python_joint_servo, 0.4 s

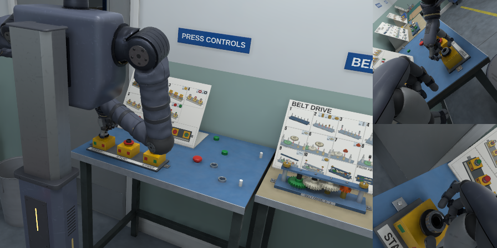R joints 13 7 -70 108 -13 -82 50, 335 94 59, 0 0 -100, 93 36 0, 30, tips 16 16 107, 16 78 107, 6 43 74, -10 40 65, -22 39 59. L joints 32 72 -48 86 129 -81 -102, 398 360 171, -5 -26 -97, 16 95 -26, 19, tips 15 -23 125, 15 -70 125, 6 -43 74, -10 -41 66, -22 -39 59. Torso joints 789. Camera -843 -676 700, 88 30 -38, 36 -93 8
right.servo_j([0.230, 0.125, -1.217, 1.888, -0.231, -1.431, 0.875])
right.gripper.move(0.030)
right.move_thumb(0.016, 0.016, 0.107)
right.move_index(0.016, 0.078, 0.107)
right.move_middle(0.006, 0.043, 0.074)
right.move_ring(-0.010, 0.040, 0.065)
right.move_little(-0.022, 0.039, 0.059)
left.servo_j([0.556, 1.261, -0.838, 1.498, 2.244, -1.413, -1.787])
left.gripper.move(0.019)
left.move_thumb(0.015, -0.023, 0.125)
left.move_index(0.015, -0.070, 0.125)
left.move_middle(0.006, -0.043, 0.074)
left.move_ring(-0.010, -0.041, 0.066)
left.move_little(-0.022, -0.039, 0.059)
torso.move(0.789)

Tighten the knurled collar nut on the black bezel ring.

right.servo_j([0.362, 0.243, -1.250, 1.916, 0.096, -1.232, 0.568])
right.move_index(0.016, 0.077, 0.107)
right.move_ring(-0.010, 0.040, 0.066)
right.move_little(-0.021, 0.039, 0.058)
left.move_ring(-0.010, -0.040, 0.065)
left.move_little(-0.021, -0.039, 0.059)
